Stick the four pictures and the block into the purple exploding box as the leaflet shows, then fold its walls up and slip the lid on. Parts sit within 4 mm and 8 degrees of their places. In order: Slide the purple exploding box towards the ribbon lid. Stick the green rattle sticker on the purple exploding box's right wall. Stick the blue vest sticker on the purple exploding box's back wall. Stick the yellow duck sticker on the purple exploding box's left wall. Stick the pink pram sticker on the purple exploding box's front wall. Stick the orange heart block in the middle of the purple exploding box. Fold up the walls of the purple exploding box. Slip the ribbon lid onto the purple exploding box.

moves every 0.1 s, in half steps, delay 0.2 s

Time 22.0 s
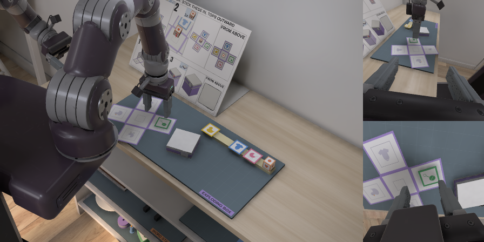C544 R484741511500600500588500452058e474622480 L420722544575534444440499420094e373650531

R608498450498592500500
R607500448500594500500
R607500446500592498500
R607498446500592498500
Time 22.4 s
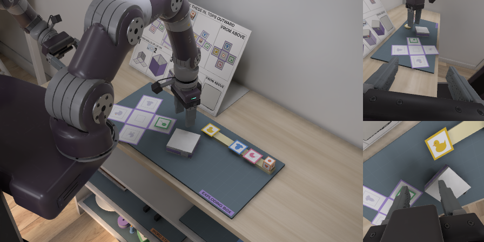C544 R507740501499600500539500408058e489621473 L420722544575534444440499420094e373650531

R607498446500594498500
R600506450500586498500
R586516458498576498500
R563528470498554498500 L500498498
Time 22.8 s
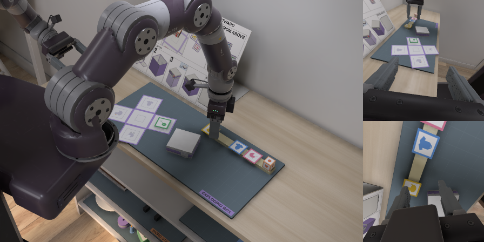C544 R530740489499600501470500405058e504623463 L420722544575534444440499420094e373650531

R536538480500530498500
R517532490500514498500
R504522498
hold
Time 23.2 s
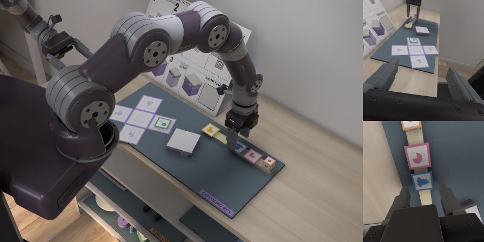C544 R544746483499600500433499425058e512632457 L421722544575534444440499420094e373650531

R498502500
hold
hold
hold
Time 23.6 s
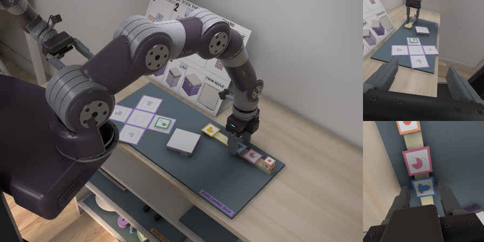C544 R545749482500600500432499427058e512635458 L420722544575534444440499420094e373650531

hold
R498498498
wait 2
R498506496
R497512494
R498508496
hold
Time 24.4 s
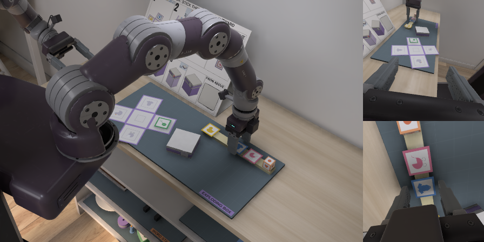C544 R544750482500600500432500427058e512635458 L420722544575534444440499420094e373650531

hold
R498498498500500500482
hold
hold
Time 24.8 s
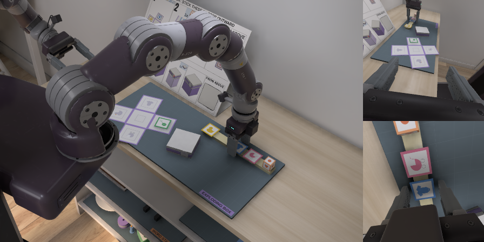C544 R544751482500600500432500427058e512636458 L420722544575534444440499420094e373650531

hold
R500496498
R500488498
R498474500
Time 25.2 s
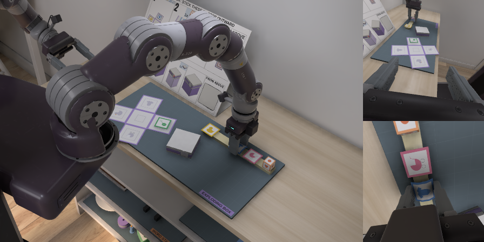C544 R544751482500600500432500427040e512636458 L420722544575534444440499420094e373650531

R490460505500498500500
R481452512500496500500
R458462526500494500500
R436476544500490500500
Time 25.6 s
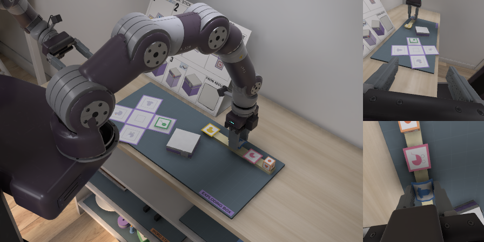C544 R543745483500600500433500426040e511632458 L421722544575534444440499420094e373650531

R417488558500486500500
R404496565500484500500
R400498570500484502500
R402498570500484502500
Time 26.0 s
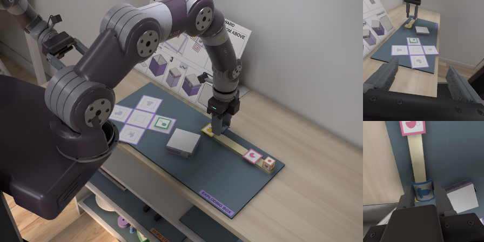C544 R528740494501600500439500420040e503625464 L420722544575534444440499420094e373650531

R404500569502484502500
R406502569502484502500
R404500571500482502500
R403500574500482500500
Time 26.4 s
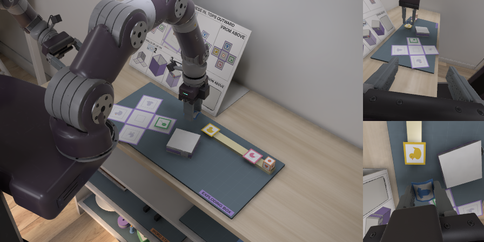C544 R507740509500600500449500414040e490625474 L420722544575534444440499420094e373650531

R401500574502484500500
R402502572502484502500
R416512562502486502500
R435524552502488502500
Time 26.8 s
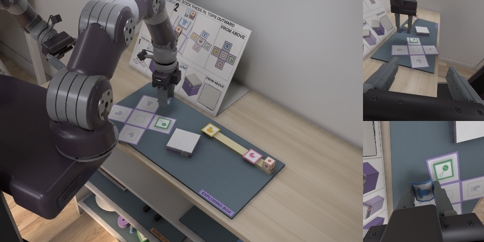C544 R486741526501600499461500408040e475628483 L420722544575534444440499420094e373650531

R459540532
R481550514
R496542502502498502500
R500524500
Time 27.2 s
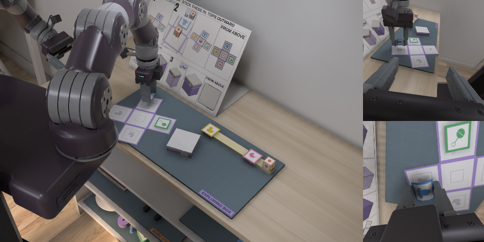C544 R474747535500600499467499406040e465638488 L420722544575534444440499420094e373650531

R502510498502500500500
hold
hold
hold
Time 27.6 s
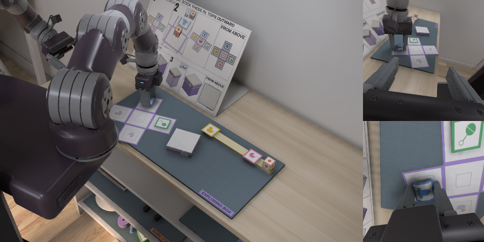C544 R474752536500600500468500405040e465644488 L420722544575534444440499420094e373650531

hold
hold
R502500496
hold
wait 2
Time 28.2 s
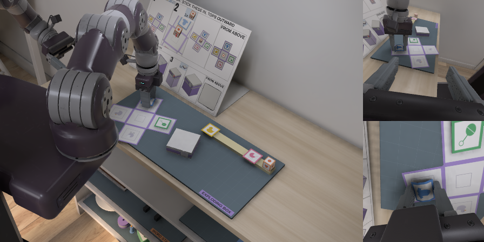C544 R474753536500600500468500405040e465644488 L420722544575534444440499420094e373650531

R504498496500502500500
R505500493500504500500
R503500494500504500500
R502500496
hold
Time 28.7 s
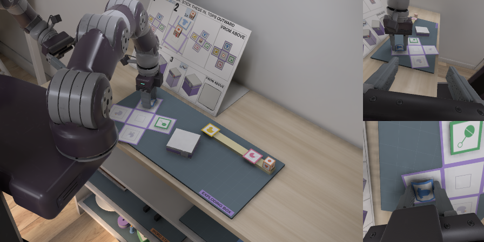C544 R475753535500600500466500406040e466644488 L420722544575534444440499420094e373650531

R500500498
hold
hold
R502498496500500500516
hold
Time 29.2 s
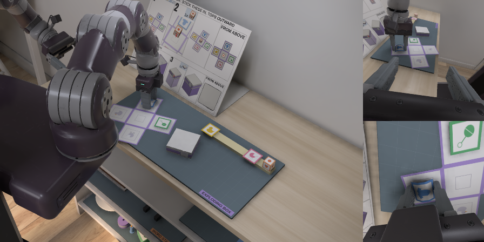C544 R475753535500600500466500406040e466645488 L420722544575534444440499420094e373650531

hold
R500498498
R500496498
R502488498
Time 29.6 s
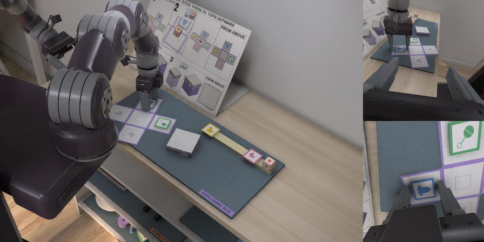C544 R475753535500600500466500406056e466645488 L420722544575534444440499420094e373650531

R499480492
R491484467
R483494445
R486504457
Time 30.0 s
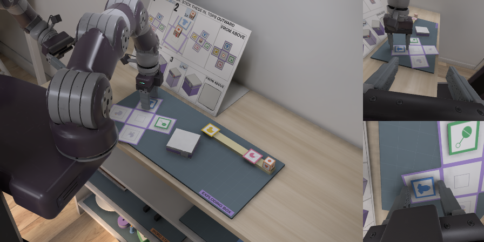C544 R475751535500600500466500406056e466642488 L420722544575534444440499420094e373650531

R496512482
R502516496
R502512500
hold
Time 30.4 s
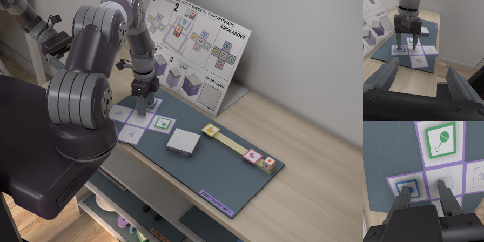C544 R472752527500600500466500406056e465638487 L420722543575534444440499420094e373650531

hold
R500506498
hold
hold
R500496498500500500505
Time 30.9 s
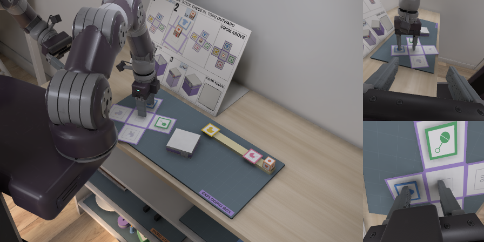C544 R472753527500600500466500406056e465639487 L420722544575534444440499420094e373651531

R500484496
R502462496
R507444493
R525444486498506500500
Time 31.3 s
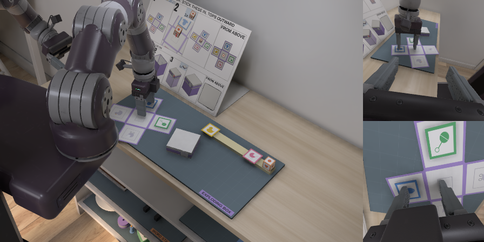C544 R472751527500600501466501406061e465637487 L420722544575534444440499420094e373650531

R548458475498510500500
R575478463500516502500
R596492453500520502503
R604496448498522500500
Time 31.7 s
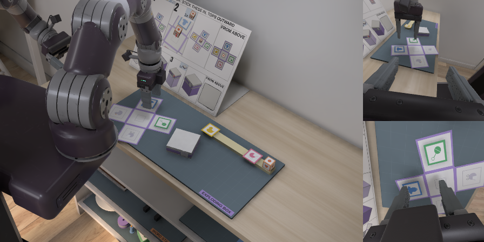C544 R479741524500600500461500408061e468627484 L420722544575534444440499420094e373650531

R606496448500524498494
R605498446500522498500
R603500446500522498500
R596508449498522498500
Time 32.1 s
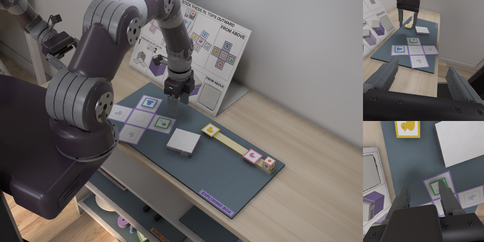C544 R502740513499600501446500416058e483625478 L420722544575534444440499420094e373650531

R584516454498518498500
R559528470500512498500
R535536483500508498500
R515532493
